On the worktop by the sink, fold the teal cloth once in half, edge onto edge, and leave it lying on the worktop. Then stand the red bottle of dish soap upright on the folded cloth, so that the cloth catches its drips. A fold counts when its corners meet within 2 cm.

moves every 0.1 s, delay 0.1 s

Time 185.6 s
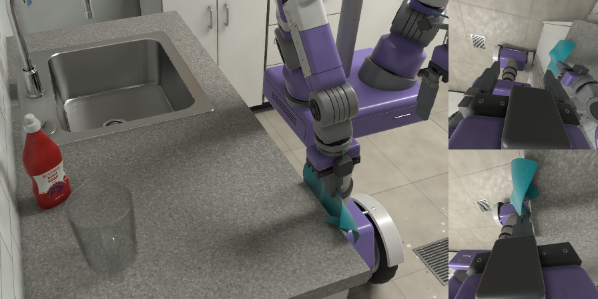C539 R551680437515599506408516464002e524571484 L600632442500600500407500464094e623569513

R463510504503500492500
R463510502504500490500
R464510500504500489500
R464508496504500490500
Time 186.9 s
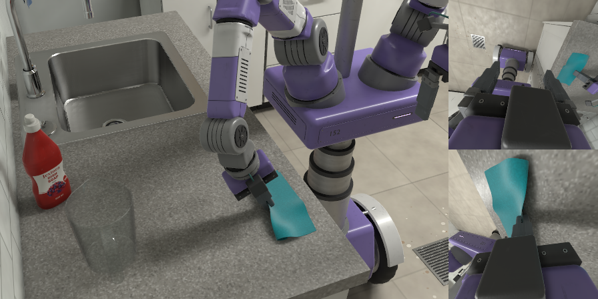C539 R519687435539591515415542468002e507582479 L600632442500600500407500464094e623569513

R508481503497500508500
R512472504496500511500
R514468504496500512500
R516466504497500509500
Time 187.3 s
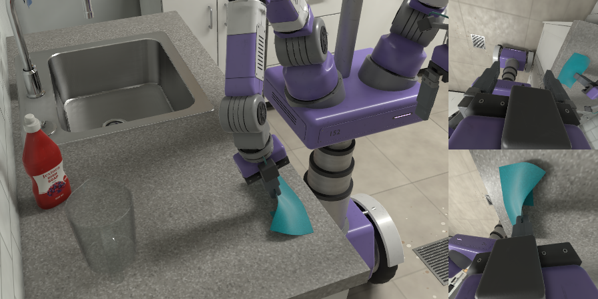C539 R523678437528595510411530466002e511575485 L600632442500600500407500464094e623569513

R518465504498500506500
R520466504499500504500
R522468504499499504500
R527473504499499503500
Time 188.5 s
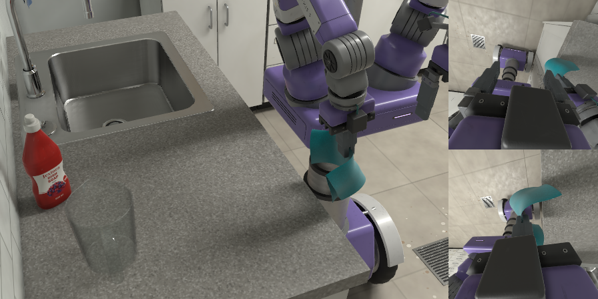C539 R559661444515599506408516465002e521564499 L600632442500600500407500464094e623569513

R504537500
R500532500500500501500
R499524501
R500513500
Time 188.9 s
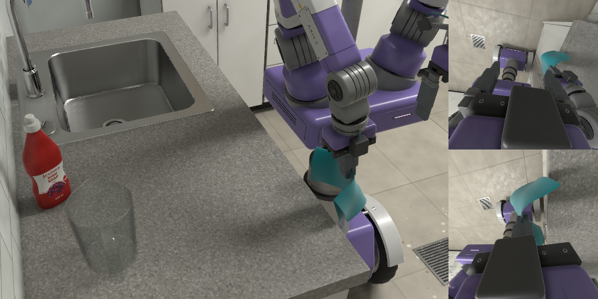C539 R562675445513599506408515465002e523567490 L600632442500600500407500464094e623569513

R500504500
hold
hold
hold
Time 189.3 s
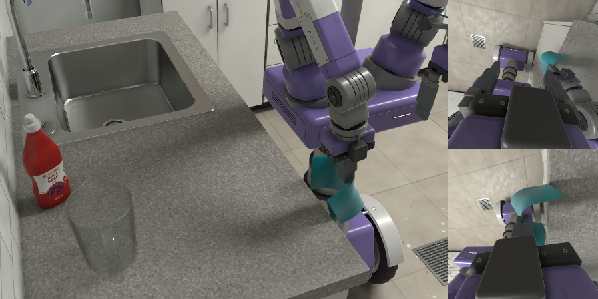C539 R562677445513599505408514465002e524568488 L600632442500600500407500464094e623569513

hold
hold
hold
hold
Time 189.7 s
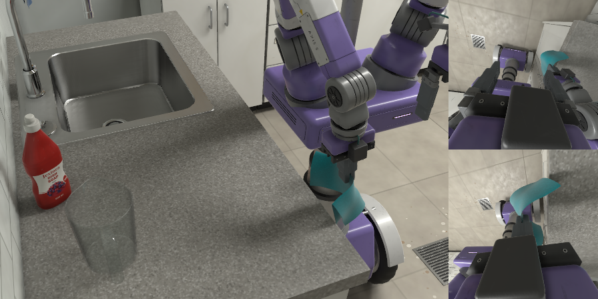C539 R562677445513599506408514465002e524568488 L600632442500600500407500464094e623569513

hold
hold
hold
hold
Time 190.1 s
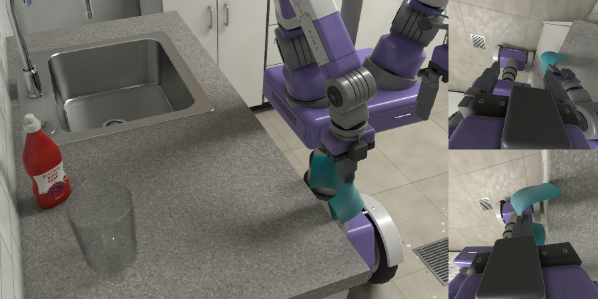C539 R562677445513599505408514465002e524568488 L600632442500600500407500464094e623569513

hold
hold
hold
hold
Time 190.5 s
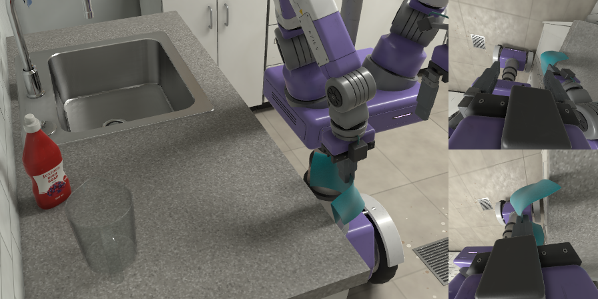C539 R562677445513599505408514465002e524568488 L600632442500600500407500464094e623569513

R492502502499500501500
R485505505499500502500
R480505507
R479505507500500500500
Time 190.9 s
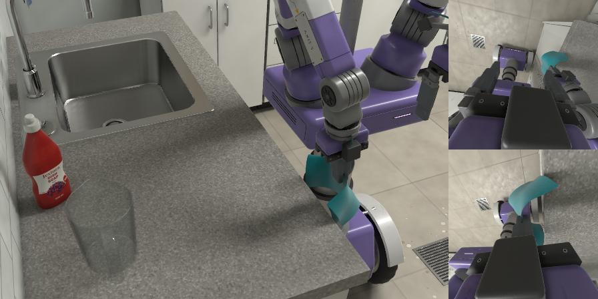C539 R557678446512599505407513464002e523568489 L600632442500600500407500464094e623569513

R479504507
R479504507
R481503506
R484502504500500499500
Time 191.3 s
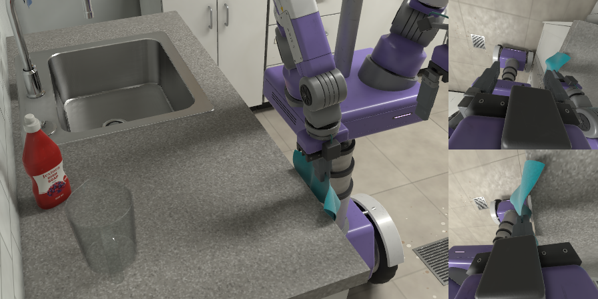C539 R548680449512599505407513465002e520567492 L600632442500600500407500464094e623569513

R491501503
hold
R500500500
hold
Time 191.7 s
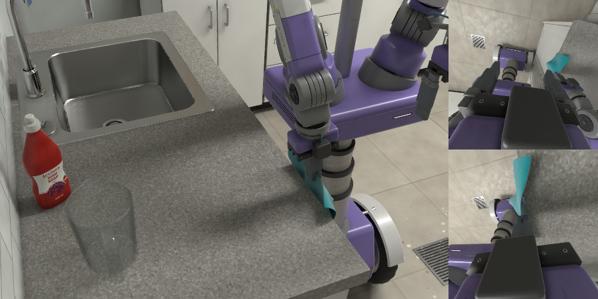C539 R545681450513599505408514464002e518567494 L600632442500600500407500464094e623569513

hold
hold
hold
hold
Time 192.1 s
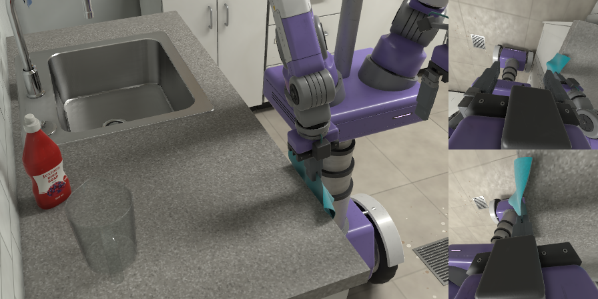C539 R545681450513599505408514464002e519567494 L600632442500600500407500464094e623569513

R499500500
R492502501501500498500
R483504503502500496500
R477506503503500494500
R474507502503500493500
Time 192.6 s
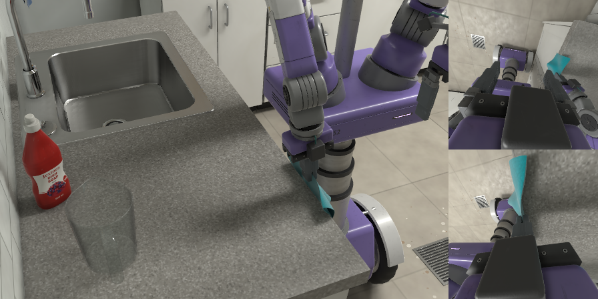C539 R542682450516599506408517465002e517567494 L600632442500600500407500464094e623569513

R474508501503500492500
R474508500503500492500
R474507498503500492500
R474506497503500492500
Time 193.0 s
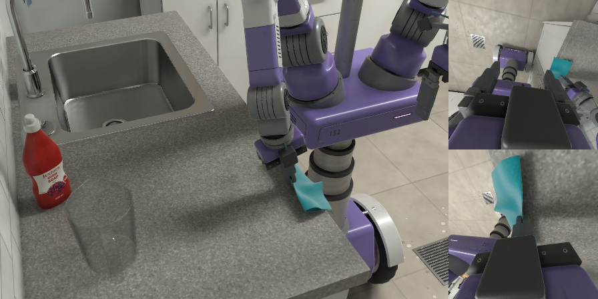C539 R531685451527596511411529466002e512570492 L600632442500600500407500464094e623569513

R473504496502500493500
R474504494502500495500e485512493
R478503494502500496500
R482502495501500497500
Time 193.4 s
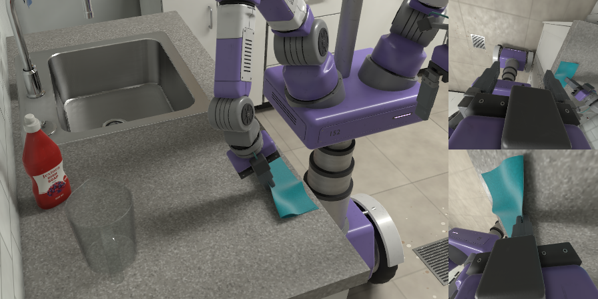C539 R519687449537592514414539467002e507575488 L600632442500600500407500464094e623569513

R490501497
hold
hold
hold
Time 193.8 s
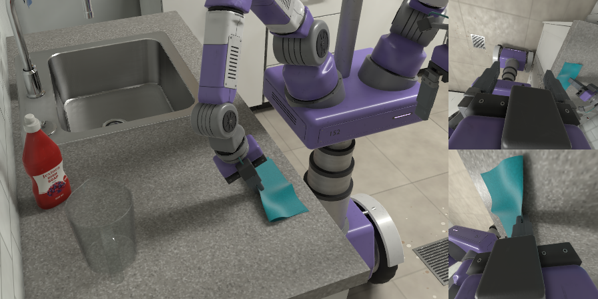C539 R514687448539591515415542468002e504578487 L600632442500600500407500464094e623569513

R500500500500500500514
hold
hold
hold
R499498500
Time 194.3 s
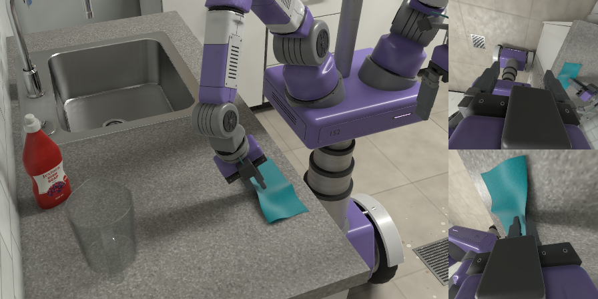C539 R514687448539591515415542468016e504578487 L600632442500600500407500464094e623569513

R495489499
R489479497
R478471496499504502500
R469467498497509504540
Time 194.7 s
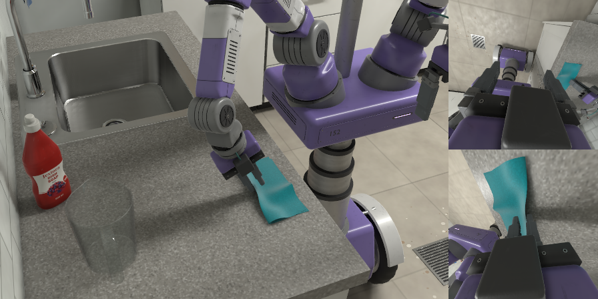C539 R512683447539591515415542468016e505576489 L600632442500600500407500464094e623569513

R462465499495513505540
R460466500495514506540
R458467500495515507540
R458467500495515507534
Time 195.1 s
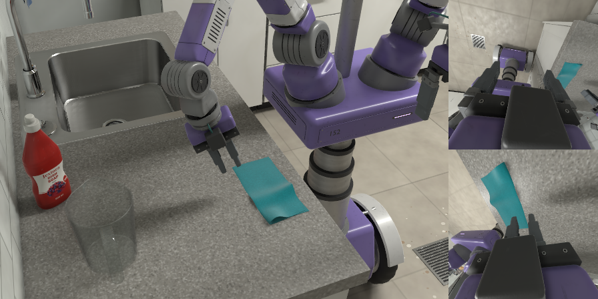C539 R497668446534594503408534480030e507570498 L600632442500600500407500464094e623569513

R457467500495515507500
R457467500495515507500
R456469500495515507500
R455470501495514507500
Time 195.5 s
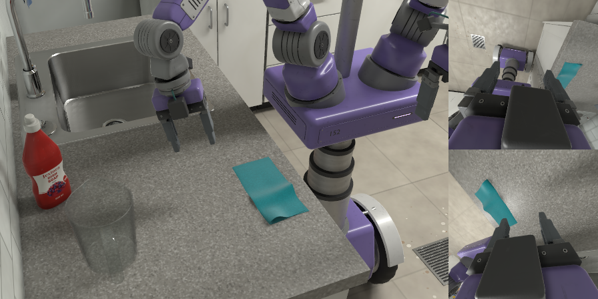C539 R478654446523597489403523500064e509567505 L600632442500600500407500464094e623569513

R453472501495514507500
R452474501494515507500
R451476501494515507500
R450477501495515508500
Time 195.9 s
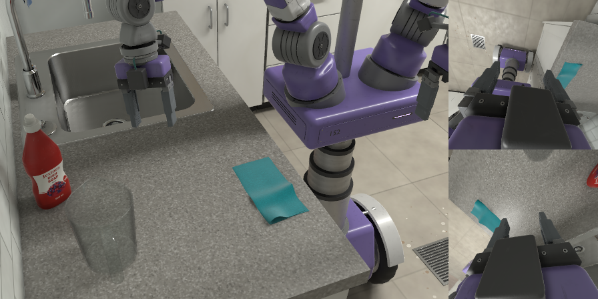C539 R458641447509597478403514520064e509567506 L600632442500600500407500464094e623569513

R449479502495515508500
R448482502494515507500
R446483502494515507500
R446484502495515507500
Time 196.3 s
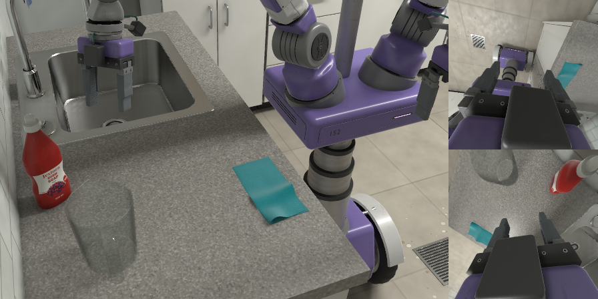C539 R436632447493595470409506540064e504570504 L600632442500600500407500464094e623569513

R448485502495514507500
R451487502495513507500
R461489502496511506500
R472492502497508505500
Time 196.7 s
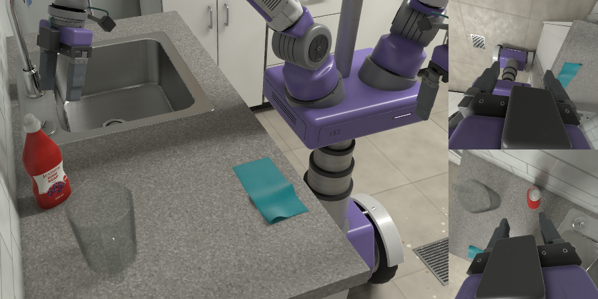C539 R414625448477591466419502558064e495577499 L600632442500600500407500464094e623569513

R486496500498504503500
R496499500
hold
hold
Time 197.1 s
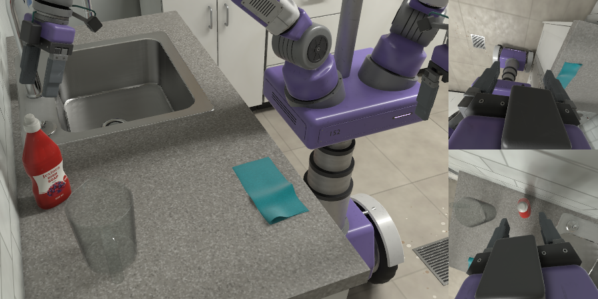C539 R407623449471589465423500564064e492581498 L600632442500600500407500464094e623569513

R497508496
R493518491
R490527487
R489531486
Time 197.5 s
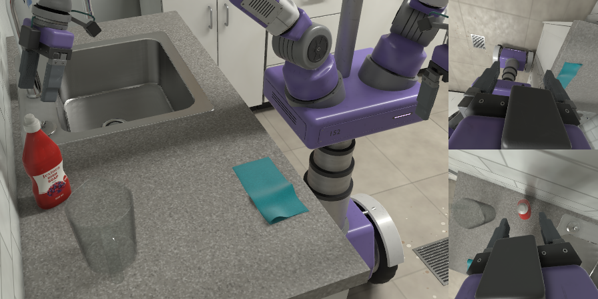C539 R405627447471589465423500564064e491583496 L600632442500600500407500464094e623569513

R490529488
R492524491
R494517493
R496512495
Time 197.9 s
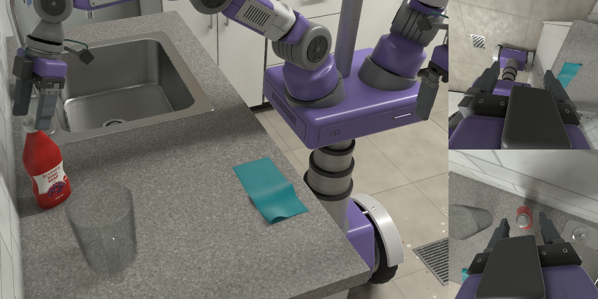C539 R401639442471589465423500564064e486589493 L600632442500600500407500464094e623569513

R498507497
hold
hold
R500500500500500500460
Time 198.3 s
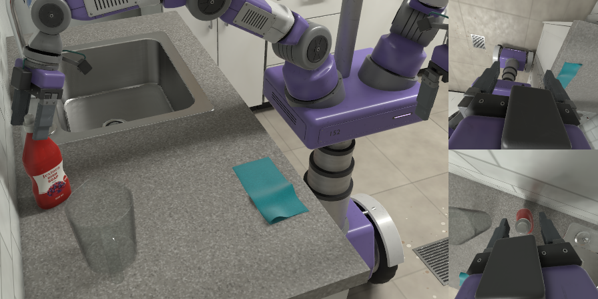C539 R400642441471589465423500564064e485592492 L600632442500600500407500464094e623569513

R500500500500500500460
R500500500500500500460
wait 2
R500500501500500500460
R500500501500500500461
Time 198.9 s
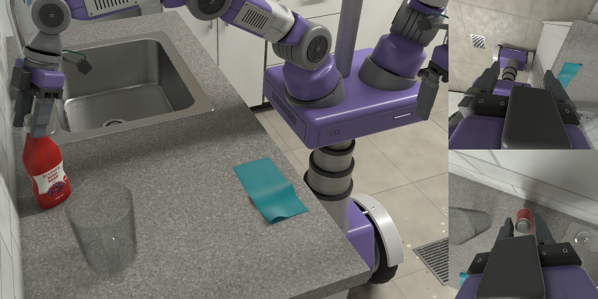C539 R400642440471589465423500564039e485592492 L600632442500600500407500464094e623569513

hold
R500500500
hold
hold
